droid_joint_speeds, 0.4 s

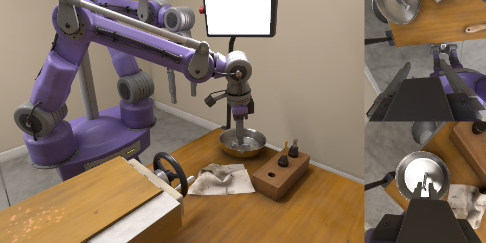R joints -42 32 105 3 77 -2, 393 263 51, -4 19 -98, 68 -72 -17, 17. L joints 7 -34 88 1 80 -7, 201 205 165, 0 0 -100, 0 -100 0, 80. Torso joints 241. Camera 749 -278 420, -69 59 -43, 67 74 -6

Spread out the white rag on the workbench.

[0.23, -0.17, -0.26, 0.11, 0.09, -1.28, 0.72, 0.00, 0.00, 0.00, 0.00, 0.00, 0.00, 0.00, 0.000]
